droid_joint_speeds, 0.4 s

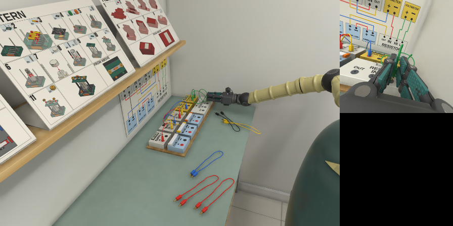R joints 94 59 57 78 -107 27 -158, 987 -463 915, 89 46 -6, 46 -89 0, 11. Torso joints 600. Base. Camera 14 616 1647, 69 -52 -51, -63 -77 -6

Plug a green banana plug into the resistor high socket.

[-0.01, 0.00, 0.00, 0.00, 0.01, 0.01, -0.02, 1.00, 0.000, 0.000, 0.000, 0.000]
